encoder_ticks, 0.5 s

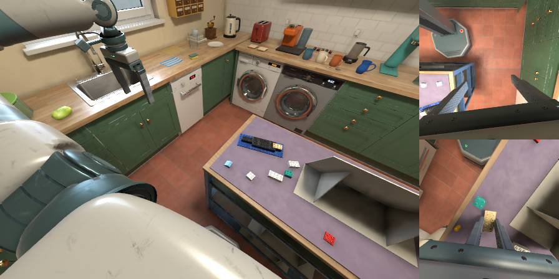R joints 76 94 -101 110 -98 66 -90, 377 -606 919, 0 0 -100, 95 30 0, 31. L joints 12 105 -2 116 108 -92 24, 399 542 1205, 0 0 -100, 0 100 0, 128. Torso joints 809. Base. Camera 118 38 1529, 54 32 -77, 51 -86 0
2915,3114,899,3301,928,2803,1028,31,2185,3248,2021,3367,3277,999,2326,128,809,0,0,2048

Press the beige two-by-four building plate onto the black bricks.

2899,3045,922,3491,849,2859,1312,1,2183,3248,2022,3367,3277,1000,2326,128,809,0,0,2048
